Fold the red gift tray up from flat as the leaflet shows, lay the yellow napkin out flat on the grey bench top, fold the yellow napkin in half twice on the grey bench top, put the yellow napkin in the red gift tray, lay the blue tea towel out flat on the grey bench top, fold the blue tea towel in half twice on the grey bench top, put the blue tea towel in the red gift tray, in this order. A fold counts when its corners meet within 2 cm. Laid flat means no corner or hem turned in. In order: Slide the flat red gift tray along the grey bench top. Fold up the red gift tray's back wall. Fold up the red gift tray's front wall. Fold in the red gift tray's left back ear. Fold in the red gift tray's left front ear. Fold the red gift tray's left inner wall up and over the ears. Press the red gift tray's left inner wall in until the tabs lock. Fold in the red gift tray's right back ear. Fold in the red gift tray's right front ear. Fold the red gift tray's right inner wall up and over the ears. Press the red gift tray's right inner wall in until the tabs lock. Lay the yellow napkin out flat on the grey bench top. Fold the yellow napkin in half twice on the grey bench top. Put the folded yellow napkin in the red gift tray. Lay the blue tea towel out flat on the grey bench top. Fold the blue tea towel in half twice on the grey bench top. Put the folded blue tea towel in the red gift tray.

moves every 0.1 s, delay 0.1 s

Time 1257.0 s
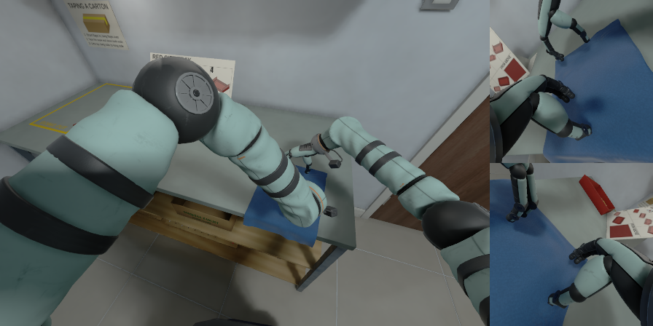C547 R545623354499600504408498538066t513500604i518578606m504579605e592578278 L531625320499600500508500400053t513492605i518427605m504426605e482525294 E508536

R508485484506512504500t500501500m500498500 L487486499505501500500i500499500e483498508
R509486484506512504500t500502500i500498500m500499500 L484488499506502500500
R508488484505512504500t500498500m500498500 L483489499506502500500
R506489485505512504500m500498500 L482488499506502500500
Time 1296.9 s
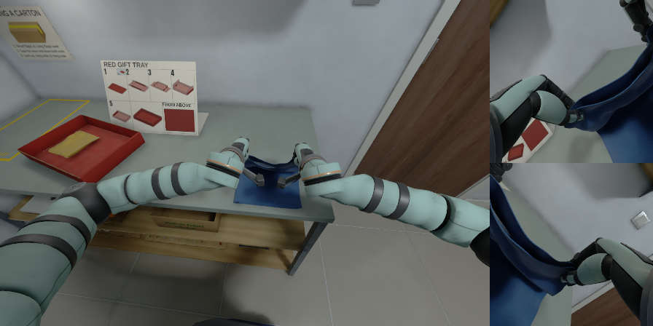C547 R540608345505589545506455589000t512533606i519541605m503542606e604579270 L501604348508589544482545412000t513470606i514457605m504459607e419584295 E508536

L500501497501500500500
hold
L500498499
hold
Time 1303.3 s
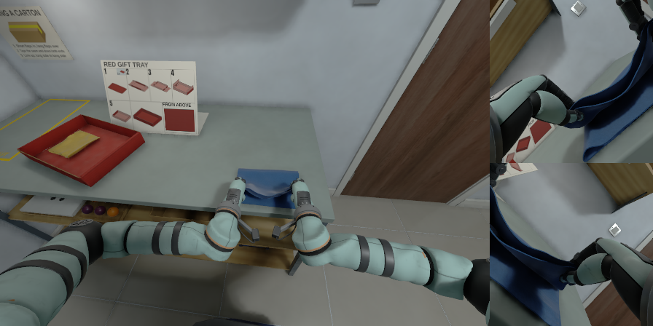C547 R538623332507573568505432573000t512533606i519541605m503542606e604595259 L499621333512574567485568428000t513470606i514457605m504459607e414599283 E508536

R500504493503500500500 L500506494
R499505494502500500500 L499505495502500500500
R499505495502500500500 L499505494503500500500
R499504495502500500500 L499505494
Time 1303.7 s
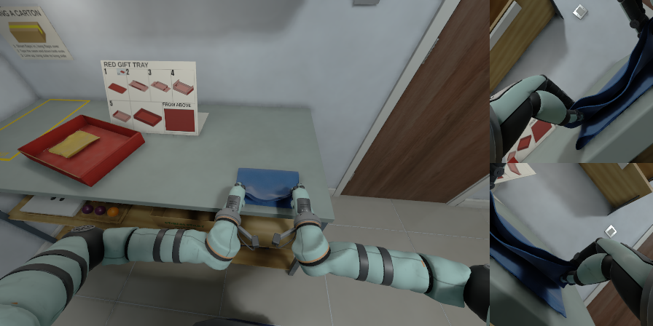C547 R537625329507570571505428570000t512533606i519541605m503542606e604597257 L499624331513570570485571431000t513470606i514457605m504459607e414602280 E508536

R499502496
R499500498501500500500 L500500498
hold
hold
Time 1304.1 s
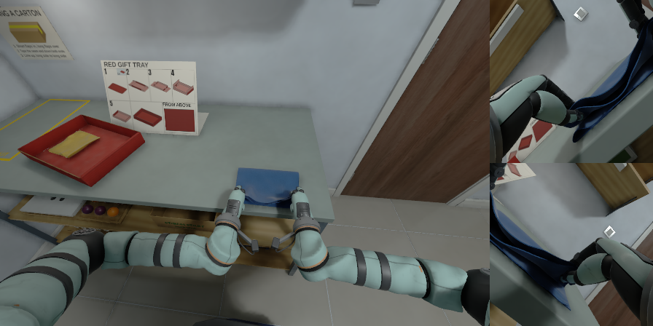C547 R537627328507568573505427568000t512533606i519541605m503542606e604598256 L499626330513569571486572432000t513470606i514457605m504459607e415602280 E508536

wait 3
L500498500501500500500
hold
R500497499t502520493i498490496m500495497 L500498499t502480493i502511496m500506496
R501495499t501506497i499501499m500505499 L500496499t501493497i503502499m499496499
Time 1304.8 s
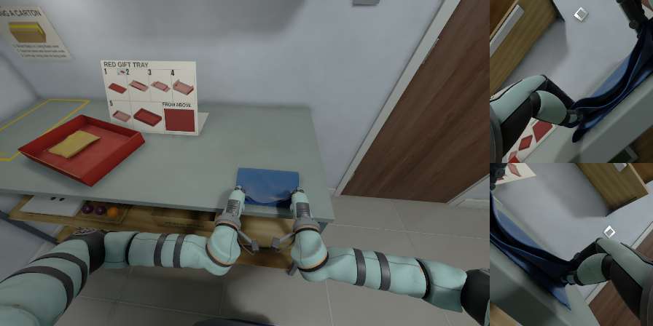C547 R537626328507568573505427568000t512533606i519542605m503542606e604598256 L499625330513569571486573433000t513470606i514457605m505459607e415602279 E508536

R501494499t500492498i500515501m500515500 L500495499t500506499i503489500m499487500
R500494499t500487499i499514500m501513500 L500495499t499510499i502484501m499485500
Rt501485499i499518499m501514500 L500496499t499512499i502481500m499486499
Rt500491500i499510499m500507500 Lt499508500i501489499
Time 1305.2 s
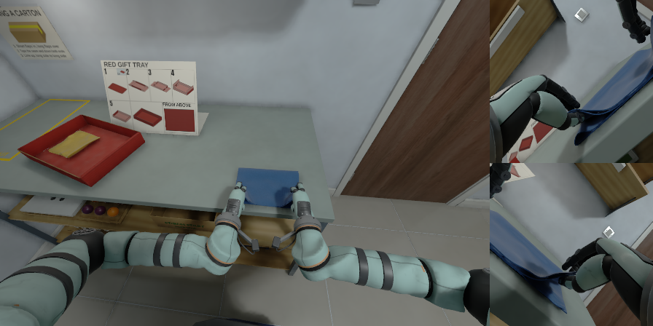C547 R537625328507568573505427568020t512523605i519555606m504556606e604597256 L499624330513569571486573433020t513478605i517444606m504445606e414602280 E508536

Ri499504500m500503500 Lt500503500i501497499m500496499
hold
Li500501500
R500498499
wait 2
R499498493t500501500 L499498495
